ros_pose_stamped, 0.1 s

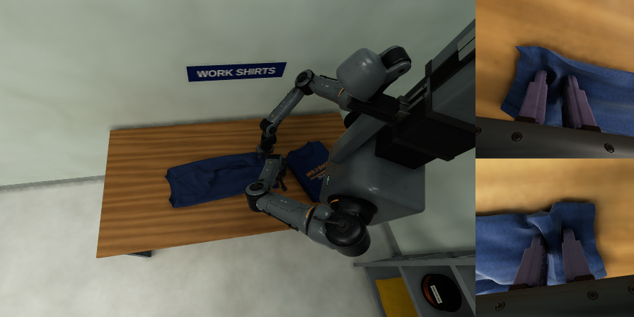R 335 -231 18, 1 1 -100, -81 -58 -1, 22. L 224 -86 16, 0 -1 -100, 81 59 0, 22. Base. Camera 335 458 1271, 10 -44 -89, -93 -37 8
right_pose: {position: {x: 0.3348, y: -0.2311, z: 0.0179}, orientation: {x: -0.890, y: 0.456, z: -0.001, w: 0.005}}
right_gripper: {position: 0.0223}
left_pose: {position: {x: 0.2239, y: -0.0857, z: 0.0162}, orientation: {x: 0.454, y: 0.891, z: -0.003, w: 0.002}}
left_gripper: {position: 0.0223}
base: {forward: 0.0000, left: 0.0000, turn_left: 0.000}

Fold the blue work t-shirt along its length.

right_pose: {position: {x: 0.3370, y: -0.2291, z: 0.0149}, orientation: {x: -0.890, y: 0.456, z: 0.003, w: 0.003}}
right_gripper: {position: 0.0173}
left_pose: {position: {x: 0.2270, y: -0.0819, z: 0.0132}, orientation: {x: 0.454, y: 0.891, z: 0.002, w: 0.000}}
left_gripper: {position: 0.0174}
